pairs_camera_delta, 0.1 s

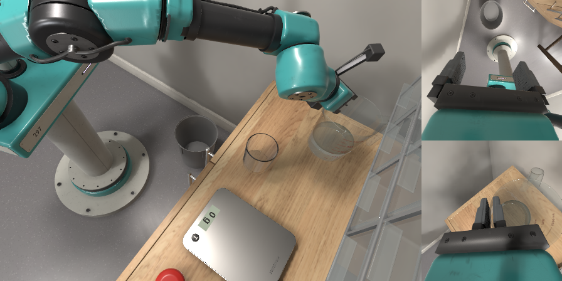R 304 -105 570, 75 6 66, 38 77 -51, 9. L 6 -441 647, -4 50 86, -28 82 -49, 94. Camera 1419, 4 -50 -87

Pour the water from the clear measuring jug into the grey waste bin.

R: position x=-17 y=-23 z=+6 rotation rx=-0.6 ry=-1.3 rz=-2.7 grip=-9 | L: position x=+0 y=+0 z=+0
